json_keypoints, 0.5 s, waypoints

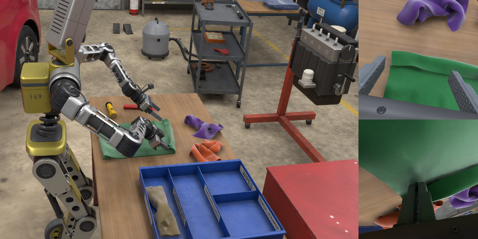R 504 -62 24, 68 14 -72, 1 98 19, 3. L 507 171 82, 75 -6 -66, -8 -100 0, 95. Base. Camera 96 -1705 1130, 24 84 -49, 97 -23 7
{"right": {"points": [422.8, -78.0, 110.7, 503.8, -72.7, 21.7, 503.9, -50.4, 26.0]}, "left": {"points": [417.4, 179.2, 161.1, 502.4, 114.0, 82.0, 512.0, 228.9, 81.7]}, "base": [0.0, 0.0, 0.000]}

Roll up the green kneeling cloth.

{"right": {"points": [423.1, -77.9, 110.7, 504.1, -71.4, 21.9, 504.2, -51.7, 25.7]}, "left": {"points": [428.2, 159.6, 162.7, 518.1, 99.0, 85.4, 522.0, 214.2, 85.6]}}
